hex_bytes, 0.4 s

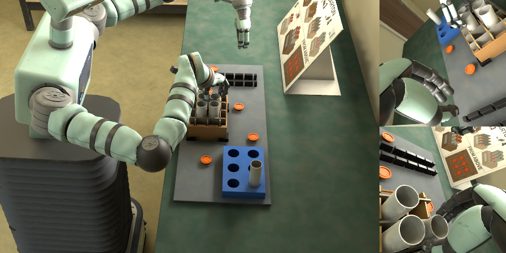R 61 1023 1225, 3 100 3, 75 -4 66, 36, tips 12 15 104, 18 63 105, 4 64 105. L 153 972 1438, 0 100 0, -20 0 98, 12, tips 12 -27 104, 20 -52 105, 5 -52 105. Base. Camera 1146, -1 68 73, 100 2 0

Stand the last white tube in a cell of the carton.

7497C86AB80080080081D80D7E880081A8188018188207F8800800800800800800D84800800800800800800800800800800800800
